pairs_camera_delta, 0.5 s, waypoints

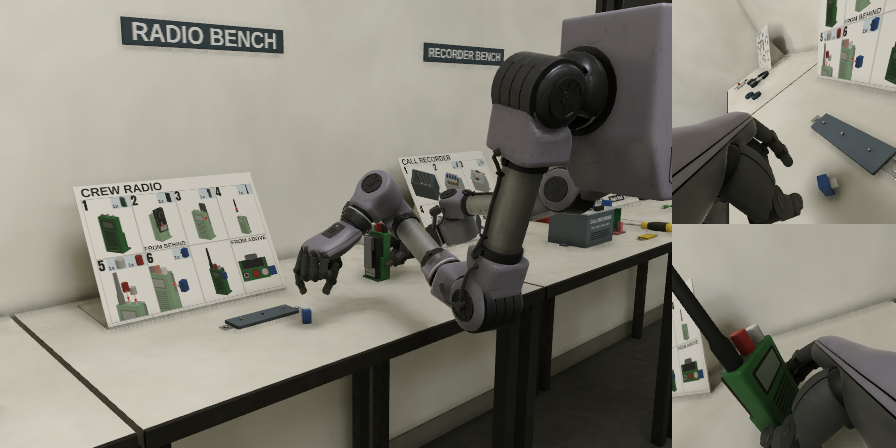R 109 92 1568, -70 59 -40, -59 -16 79, 54, tips 15 13 124, 24 82 125, 5 82 125, -12 43 55, -28 40 51. L -39 124 1214, -13 97 19, 85 1 52, 18, tips 15 -23 124, 22 -69 125, 5 -44 74, -11 -40 66, -27 -38 59. Base. Camera 1229, -1 -98 -19

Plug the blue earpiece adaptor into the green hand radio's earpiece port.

R: position x=+0 y=+1 z=+0 grip=-14 thumb thumb_x=+3 thumb_y=+34 thumb_z=-8 index index_x=+2 index_y=-16 index_z=-2 middle middle_x=-2 middle_y=-18 middle_z=-4 ring ring_x=+0 ring_y=+0 ring_z=+0 little little_x=+0 little_y=+0 little_z=+0 | L: position x=-17 y=+53 z=+29 rotation rx=+0.1 ry=+1.7 rz=+0.4 grip=+1 thumb thumb_x=+0 thumb_y=+0 thumb_z=+0 index index_x=+0 index_y=+0 index_z=+0 middle middle_x=+0 middle_y=+0 middle_z=+0 ring ring_x=+0 ring_y=+0 ring_z=+0 little little_x=+0 little_y=+0 little_z=+0
